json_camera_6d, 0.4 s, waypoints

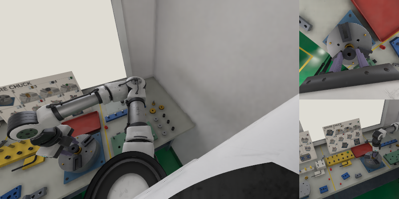R -356 222 457, 0 66 75, 7 -75 66, 41. Base. Head -26 49. Camera 1470, 0 -66 -75
{"arm": {"position": [-0.356, 0.222, 0.457], "rotation": [-0.997, -0.053, 0.048, 0.072, -0.748, 0.660], "gripper": 0.041}, "base": [0.000, 0.000, 0.000], "head": [-0.450, 0.849]}

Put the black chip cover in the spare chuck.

{"arm": {"position": [-0.357, 0.224, 0.461], "rotation": [-0.997, -0.054, 0.047, 0.072, -0.748, 0.660], "gripper": 0.031}, "base": [0.000, 0.000, 0.000], "head": [-0.450, 0.849]}
